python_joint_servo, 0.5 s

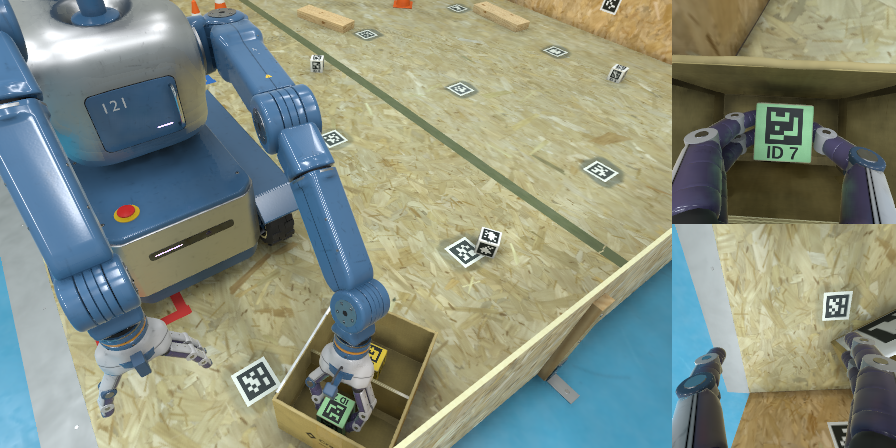R joints 135 -11 93 12 -41 -91, 558 -161 230, 0 0 -100, 0 100 0, 126, tips 0 -75 146, 12 74 147, -12 74 147. L joints 96 -8 44 27 -40 17, 710 70 94, 20 -31 -93, -88 -47 -3, 45, tips 0 31 145, 12 -31 147, -12 -31 147. Torso joints 19. Camera 946 -107 881, -56 40 -72, 57 82 1
right.servo_j([2.349, -0.194, 1.623, 0.204, -0.707, -1.582])
right.gripper.move(0.126)
right.move_thumb(0.000, -0.075, 0.146)
right.move_index(0.012, 0.074, 0.147)
right.move_middle(-0.012, 0.074, 0.147)
left.servo_j([1.672, -0.143, 0.760, 0.475, -0.693, 0.288])
left.gripper.move(0.045)
left.move_thumb(0.000, 0.031, 0.145)
left.move_index(0.012, -0.031, 0.147)
left.move_middle(-0.012, -0.031, 0.147)
torso.move(0.019)

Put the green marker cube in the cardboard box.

left.servo_j([1.581, -0.141, 0.660, 0.459, -0.694, 0.299])
left.gripper.move(0.031)
left.move_thumb(0.000, -0.001, 0.133)
left.move_index(0.012, -0.005, 0.139)
left.move_middle(-0.012, -0.005, 0.139)
